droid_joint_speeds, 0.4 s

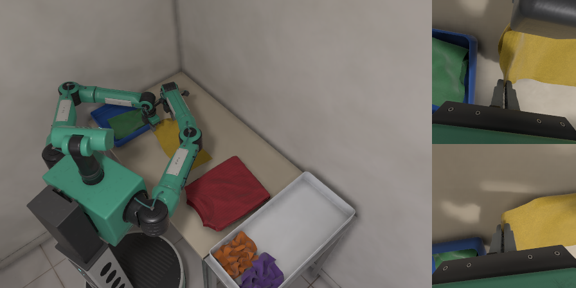R joints 87 -12 -94 43 -90 86 73, 686 149 86, -1 0 -100, -30 -95 0, 3. L joints 87 43 -94 106 -93 85 -135, 563 193 88, 0 0 -100, -31 -95 0, 4. Torso joints 606. Base. Camera -299 -758 1543, 52 33 -79, 54 -84 0

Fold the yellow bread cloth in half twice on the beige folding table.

[0.12, -0.09, 0.06, -0.14, 0.06, 0.11, -0.05, 0.95, 0.11, 0.05, 0.08, 0.01, 0.12, 0.13, -0.05, 0.94, 0.000, 0.000, 0.000, 0.000]
